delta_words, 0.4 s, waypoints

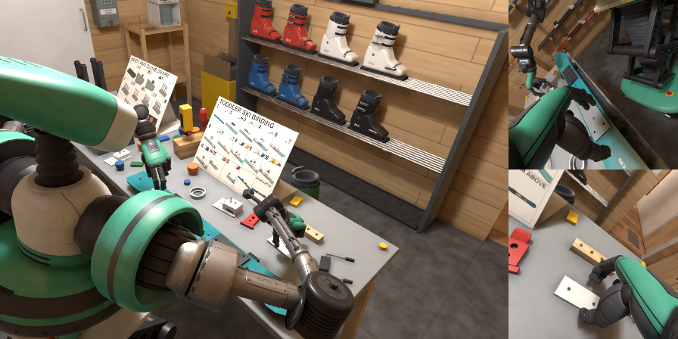R 134 776 792, 0 100 3, 74 -2 67, 52, tips 15 13 125, 23 80 126, 6 80 125, -10 40 66, -21 39 60. L -294 684 943, 0 100 2, -56 -2 83, 75, tips 15 -2 125, 24 -91 126, 6 -92 125, -10 -40 66, -22 -39 59. Base. Camera 817, 3 55 83, 100 -5 0

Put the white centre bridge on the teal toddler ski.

R right 0 open 1t500500500i500500500m500501500r499500500l500500500 L left 24 up 8 away 13 ccw 26 close 1t500501500i500500500m500500500r500500500l500500499
